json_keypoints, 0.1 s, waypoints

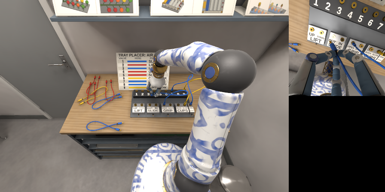R 501 84 185, 2 5 -100, -20 -98 -5, 6, tips 0 -12 145, 9 6 148, -10 4 148. Base. Head 0 50. Camera 17 151 734, 64 0 -77, 0 -100 0
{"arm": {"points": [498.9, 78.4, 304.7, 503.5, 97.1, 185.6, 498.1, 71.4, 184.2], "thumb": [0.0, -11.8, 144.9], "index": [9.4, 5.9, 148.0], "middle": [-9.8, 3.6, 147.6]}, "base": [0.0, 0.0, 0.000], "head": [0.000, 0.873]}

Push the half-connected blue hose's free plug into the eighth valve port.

{"arm": {"points": [498.9, 78.3, 304.4, 502.3, 93.6, 185.0, 498.4, 74.0, 184.0], "thumb": [0.0, -4.7, 146.5], "index": [6.5, 4.0, 146.8], "middle": [-6.6, 3.7, 147.0]}, "base": [0.0, -0.2, 0.000], "head": [-0.003, 0.871]}
